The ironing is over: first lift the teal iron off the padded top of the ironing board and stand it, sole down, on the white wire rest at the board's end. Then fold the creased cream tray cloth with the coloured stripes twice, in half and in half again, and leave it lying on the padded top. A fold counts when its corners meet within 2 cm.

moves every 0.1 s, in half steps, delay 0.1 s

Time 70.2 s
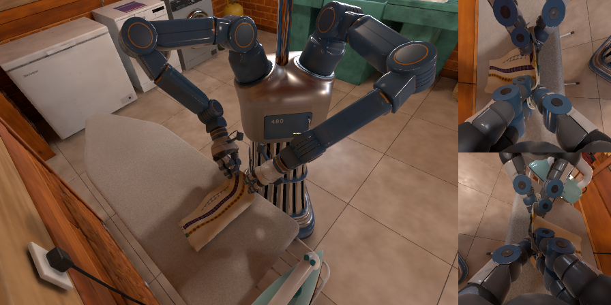C547 R487659378532556424438451438000t500492617i517507619m484509620e428564430 L503659363435576506562549562000t500506617i517490620m484490621e602585388

R477426478516498485500t500510493i498493496m501492496 L477424478513500485500t500490493i498508496m501508496
R478422480515498486500t500511493 L478422480513500485500
R481420483512500486500i498492496m501492496 L481422483513500488500e456472500
R486420485510500488500t500510494i498494497m502494497 L485420487510500490500e466474502
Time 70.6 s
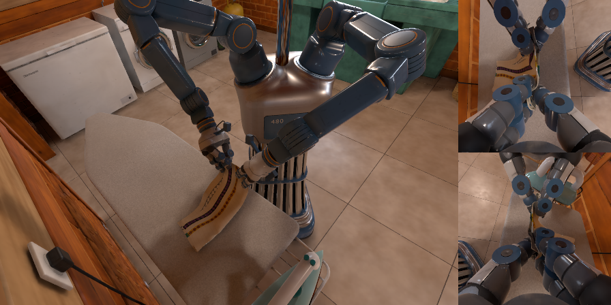C547 R482642373540561431434467433000t500492617i517507619m483507619e431545442 L498642358445582515567533567000t500506617i517491620m483491620e592576388

R492420491507500493500t500512492i498492496m502492496 L492420491507500493500t500490494
R496418498504500496500t500513491i498490495m502491495 L497418497504500496500
R504416504t500514491m502490495 L503416503
R506416506t500514490i498489494 L507416507
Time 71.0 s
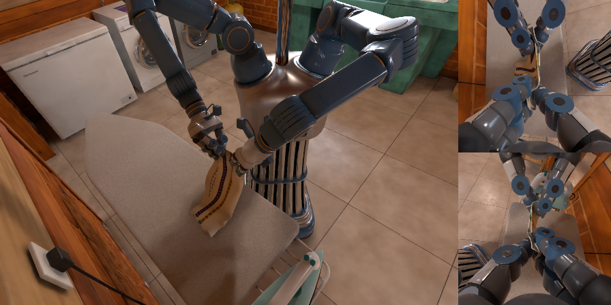C547 R480624371543563435432476431000t500493617i517507619m483507619e431538458 L496624356449584521568525569000t500506617i517491620m483491620e586568389

R510420507t500514490m502490494 L508422509
R510428507t500515489i498488493m503489494 L507430507t500490493i498508496m502508496
R508446506496498501500i498487493m503489494 L507446504499500501500t500491494
R504466504494500503500t500516488i498487492 L503466503496500504500
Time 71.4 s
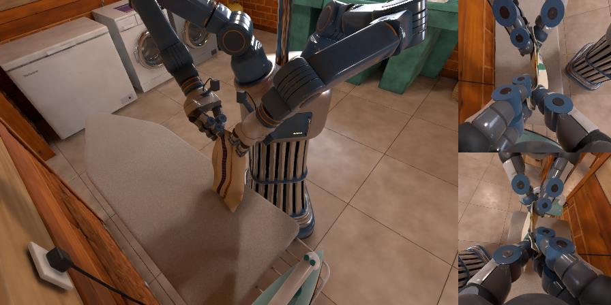C547 R482607372543563435431476431000t500494616i518507619m481505618e431537471 L497607357449584520568525569000t500505617i517491620m483490620e588559391

R501494499493500504500t500516489m504489494 L500496500494500506500i498507497
R496520493493498507500t500512493i497490495m504493497 L496522493493500507500e513520493
R489542486491500508500t500510494i496493496m504495497 L488544487491500508500
R482554481491500508500i496493496 L482554481491500508500
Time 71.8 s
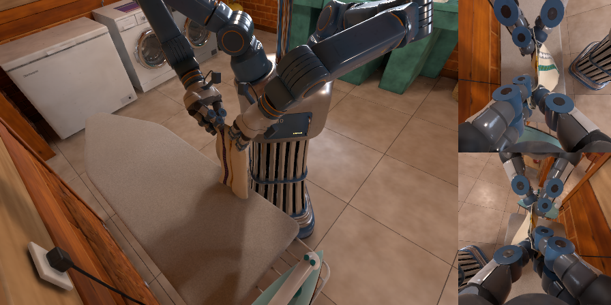C547 R482605372541561432433470432000t500494616i519506619m481505618e433533471 L497605357446583517567530567000t500506617i517491620m483490620e590558392

R479556481491500508500t500511494i496492496m504493497 L481556480491500508500
R475556480490500510500t500512492i496490495m504492496 L477556478491500508500
R471554475490500510500t500514491i496488494m504490495 L474556475490500510500
R471554472491500508500t500515489i496486492m504488493 L472554474490500510500
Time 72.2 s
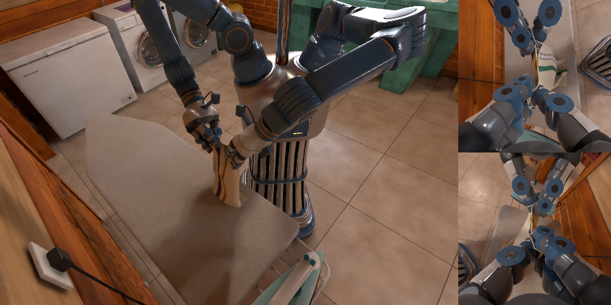C547 R477617368537559428435461435000t500495616i519507619m481506619e436531458 L493617352441580512565539565000t500506617i517491620m483490620e589566389

R470554474493502510500t500516488i496485491m504487492 L471554472490500510500t500490493i498508496
R471550475493502510500t500517486i496483490m504485491 L471552472491500508500t500490494i498507497
R475544477491500508500t500517486 L477544475493500510500t500490493i498508496
R479538481493500507500 L481538480493498507500t500490494i498507497
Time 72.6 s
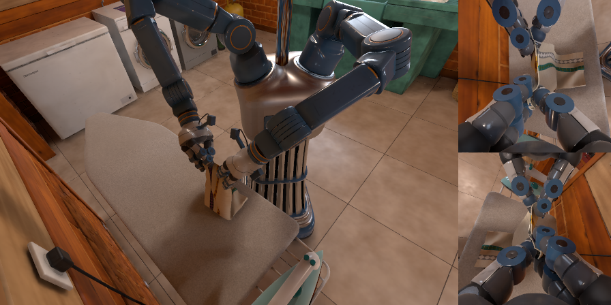C547 R471630361533556424438452438000t500496616i520506619m480505618e433540448 L486630346435576506562548562000t500506617i517492620m483491620e584576387

R486526488496500504500 L486526485496498504500
R490514493497502503500t500514489 L493514493497500503500
R496506498 L497506497
Rt500512490 Lt500490493i498508496
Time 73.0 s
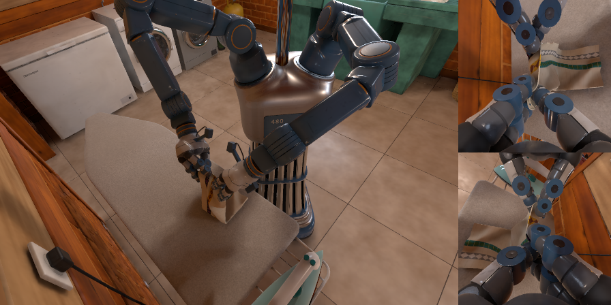C547 R467636358531554422440447440000t500500613i524499615m478500615e430546443 L483636343432574504560552560000t500505617i518491620m483490620e580582387

Rt500510492i492493496m507494496 Lt500491494i498507497
Rt500506496i491497499m507498499
Rt500503498i491499500m507500500
Rt500505496i491497499m507499499 Lt500489493i497509496m502509496
Rt500503497i491498499m507500500 Lt500491494i497507497m502507497
Rt500504497m507499500
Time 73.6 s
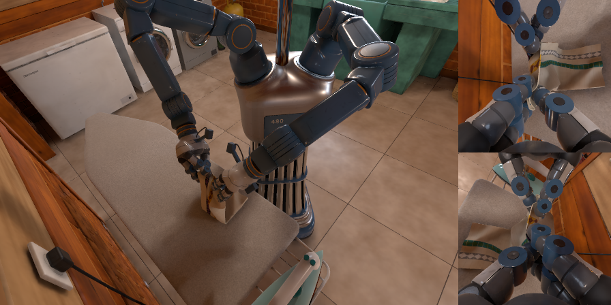C547 R467636358530554422440447440000t500500613i524499615m478499614e430546443 L483636343432573503560553560000t500505617i518491620m483490620e580582387

Rt500506496i491497498m507498499 Lt500489493i498508496m502509496
Rt500507495i492496498m507496499 Lt500487491i498510495m502510495
Rt500509493i492494497m507495497 Lt500485490i497512494m502512494
Rt500510492i492493496m507493496 Lt500484488i497513493m502513493
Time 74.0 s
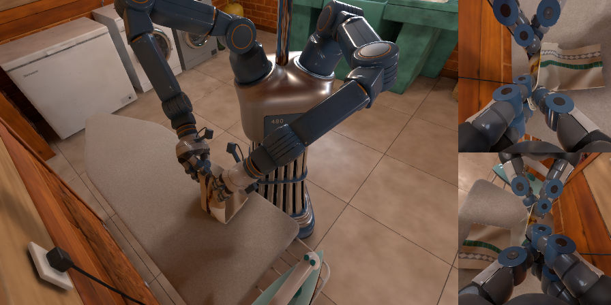C547 R467636358530554422440447440000t500501613i524499614m478499615e430546443 L483636343432573503560553560000t500506617i518491620m483491620e580582387

Lt500485489m502512493
Rt500505496i491497498m507498499 Lt500490493i498508496m502508496
Rm507498499
Rt500507494i491495497m507496498 Lt500488492i497509495m502509495
Rt500503497i491498499m507500500 Lt500491494i497507497m502507497
Rt500503498
Rt500504497i491498499m507499500
Rt500506496i491496498m507498499 Lt500489493m503508496
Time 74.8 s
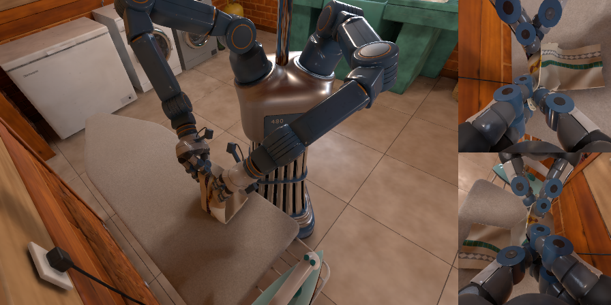C547 R467636358530554422440447440000t500500613i524499615m478498614e430546443 L483636343432573503560553560000t500506617i518492620m482491620e580582387

Rt500504498i491498500m507500501 Lt500490494m502507497
hold
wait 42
R494498497497498503500 L496498496497500503500
R488496490497500506500 L489496488496500504500
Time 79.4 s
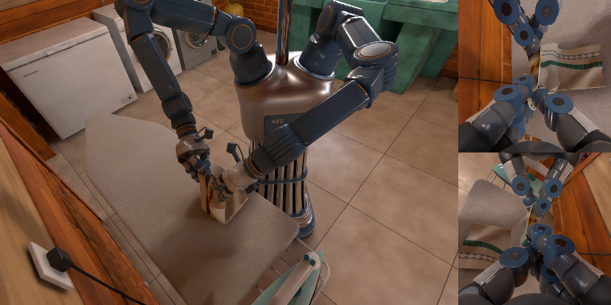C547 R467636358530554422440447440000t500500613i524500615m478499615e430546443 L483636343432573503560553560000t500505617i518492620m482491620e580582387

R479496481494500508500 L481496480493500507500
R471494472490500510500 L474494472488500511500
R466494467487500512500 L466492467487500512500
R464492465485500514500t500505496i491497499m507498499 L463492464485500514500t500490493i497507496
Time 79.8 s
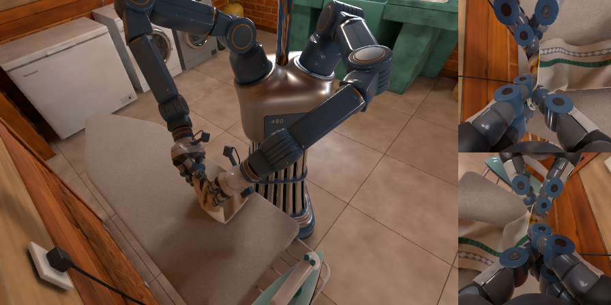C547 R463636353527552419443441443000t500500614i524500615m478499615e430547442 L479635338428570499557559557000t500505617i518492620m482491620e577585387

R464490468487500512500t500507495i491495498m507496498 L466492467487500512500t500490494
R468490472488500511500t500503497i492498499m507499500 L470490471490498512500
R475490477490500510500 L477492475491498511500
R479492481491500508500t500504497i491498499m507499500 L481494480491500508500
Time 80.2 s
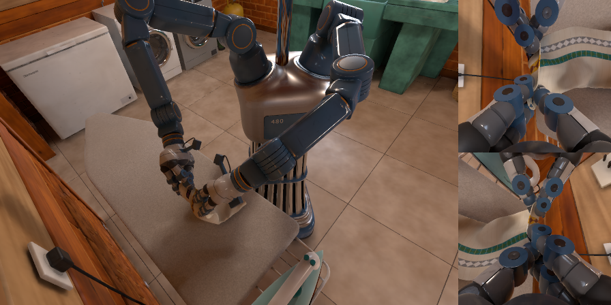C547 R455634346523546414450430449000t500500613i524500615m478499614e429550440 L471634331422562493551570551000t500506617i518492619m482491620e568590389

R486494488494500506500t500503498 L486494485494500506500
R492496494t500505497i492497499m507498499 L492496491497500503500
R496498498499500501500t500504497i492498499m507499499
Rm507499500
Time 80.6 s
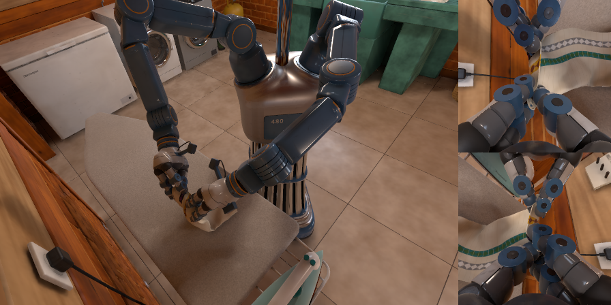C547 R452633342521543412453426452000t500500613i524500615m478499614e429551440 L468633327419558491548574548000t500505617i518492619m482491620e562593390

R500498500
Rt500503498m507500501
L500498500
hold
hold
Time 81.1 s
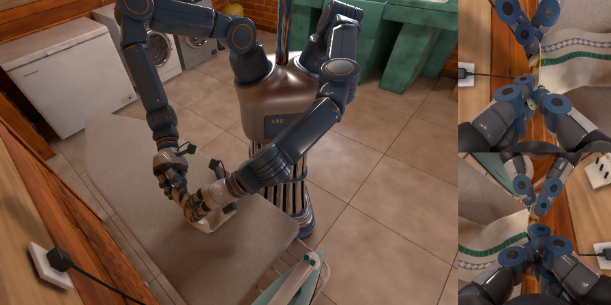C547 R452633342521543412453426452000t500500613i524500615m478499615e429551440 L468633327419558490547574548000t500505617i518492619m482491620e562593391

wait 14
R499506501 L500506500499500501500
R499514501499500501500 L500514500497500503500
R499524501496500504500 L499524501497500503500
R497534503496500504500 L499534501496500504500
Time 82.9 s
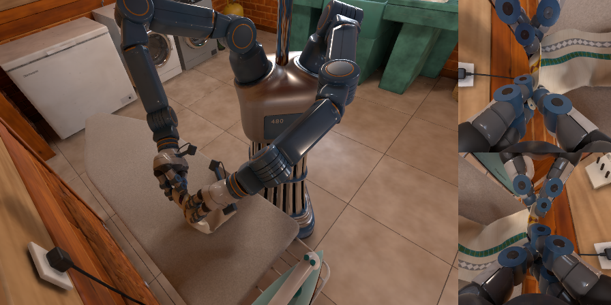C547 R452634342521543412453425453000t500500613i524500615m478499615e428553439 L467634327419557490547575547000t500505617i518492620m482491620e562594391

R498542504496500504500 L499542501494498506500
R497548506496500504500 L498548504496500504500
R498548507496500504500 L500548508497500503500
R501548510 L501548510
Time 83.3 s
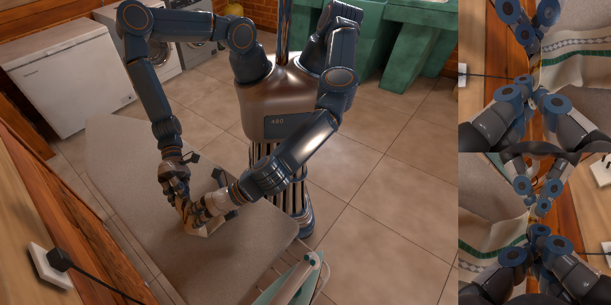C547 R451644343520540411456422455000t500500613i524500615m478499615e426560436 L467643328417554488544578544000t500505617i518492620m482491620e563600391

R505544514501502499500 L505544511501500499500
R508540517506502494500 L508540514504500496500
R512534522510500490500 L512536522509500489500e508510500
R513530526515500486500 L516532526513500485500
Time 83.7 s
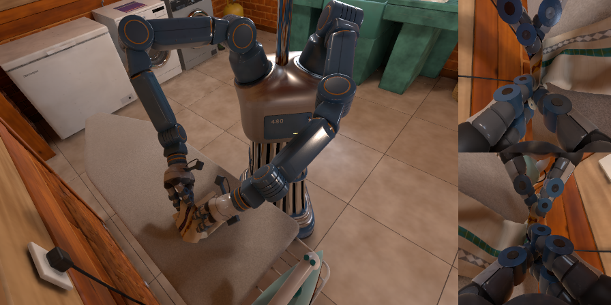C547 R452654345519541411455423455000t500500613i524500615m478499615e425568435 L468653330417555488545577545000t500505617i518492620m482491620e563605392

R515524524516500485500 L516522523516500485500
R515518522513500485500 L515518522515500486500
R511512517509500489500 L512512516510500490500t500489493i497508496m503509496
R508508512507500493500 L508506512507500493500t500490494i497507497m503507497
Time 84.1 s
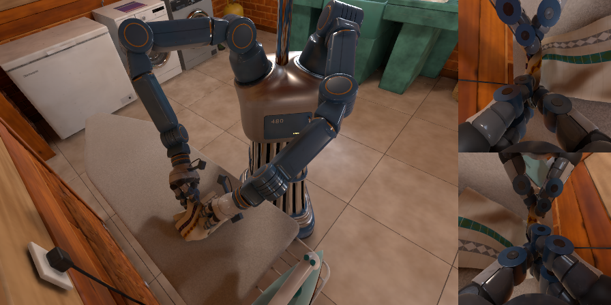C547 R455659350524548416447434447000t500500613i524500615m478499615e424570436 L471659335424565495552566553000t500505617i518492620m482491620e565605392

hold
L501500501
Lt500491494
hold
hold
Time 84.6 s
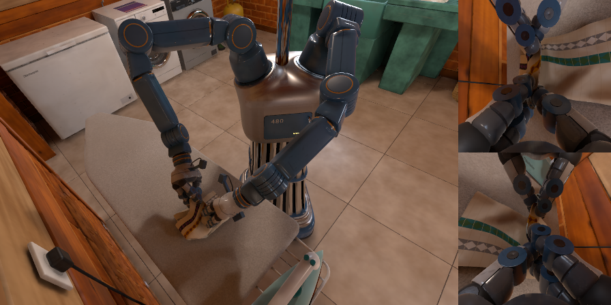C547 R457661351526550417445437445000t500500613i524500615m478499615e423570437 L472660337426567497554563555000t500505617i518491620m482491620e565604391

hold
hold
hold
hold
hold
hold
Rt500504497
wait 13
R500500503
R503502506501500499500 L504502504500500497500
R507506510503500497500 L507506510502500496500
R512510519506500494500 L512510516506500494500
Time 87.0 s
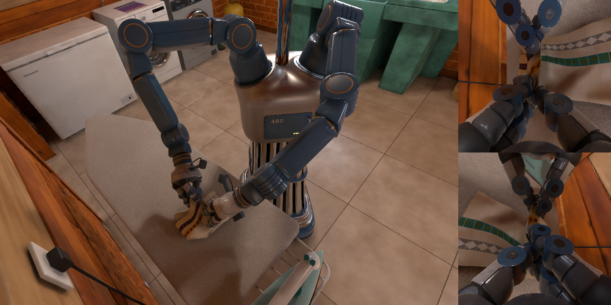C547 R457661352526550417445438445000t500500613i524500615m478499615e423570437 L472661337426568497555563555000t500505617i518491620m482491620e566604391

R518514525507498493500 L515514522507500493500
R522518529507498493500 L519518526509502492500
R523520530509500492500 L520520527509502492500
R523520530507500493500 L522520526507500493500
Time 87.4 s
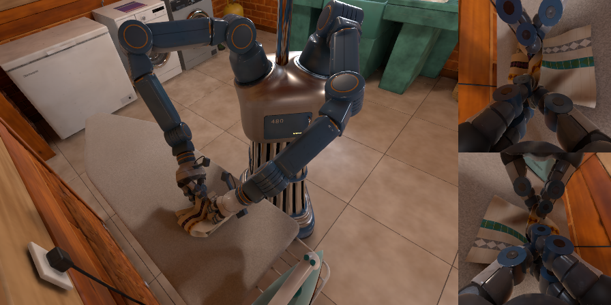C547 R460664357529553420442443441000t500500613i524500615m478499615e423571438 L475664341430571501558557558000t500505617i518492620m482491620e569603390

R523520528506500494500 L521518525506500494500
R519518523503500494500 L519518520504500496500
R515514519502500496500 L515516516503500497500
R510508513501500499500 L510510513
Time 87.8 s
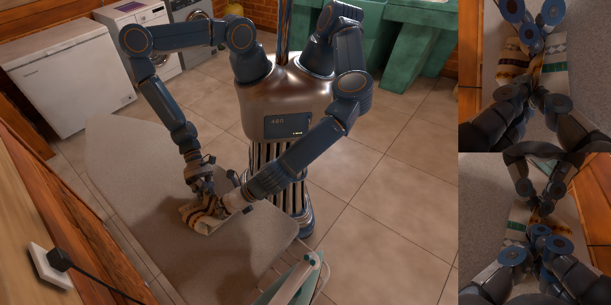C547 R465669363531555422439449439000t500500613i524500615m478499615e422574438 L480669347433574504560551561000t500505617i518492620m482491620e574602389

R507504510501500499500 L507504507501500499500
hold
L501500501
R501502501t500505496i492496498m507498499
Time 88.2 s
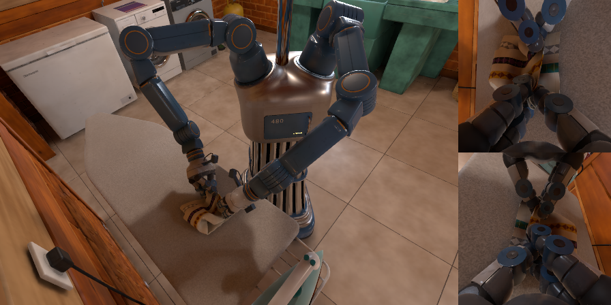C547 R467670365532555423439450439000t500500613i524500615m478499615e422575438 L481670349434575505561550561000t500505617i518492620m482491620e576602389

Rt500507495i492495497m507496498
Rt500508493i492494496m507495497
Rt500510492i492492495m507494496
Rt500511491i492491494m506493495
R500500503501500499500t500506495i492496497m506498498 Lt500495496i497504498m503504498
R500500503503500497500t500491501i492509503m506511503 L500498500501500499500t500506500i497495500m503495500
R500500503504500496500t500479503i492521503m504519503 L501498501504500496500t500516500i497488498m503487499
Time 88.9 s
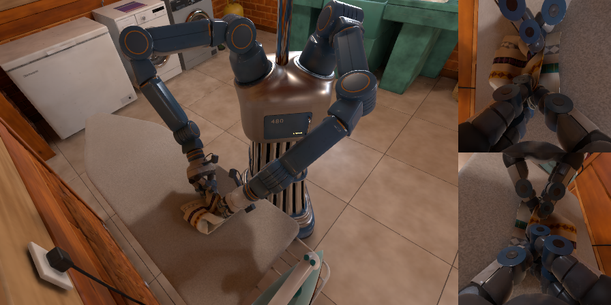C547 R467670364532555423439450439000t500500613i524499614m478498614e422575438 L481670349434575505561550561000t500506617i518492620m482492620e576602389

R500500503504500496500t500477504i492524503m504522504 L501498501506500494500t500518500i497485498m503485499
R501498501506500494500t500478502i492526502m506522503 L501496501504500493500t500518500i498484499m501485499
R503496500507500493500t500485501i496517501 L500496503506500494500t500509499i500491499m500491498
R503496503507500493500t500494500i498507501m502508501 L501496504507500493500m500496499
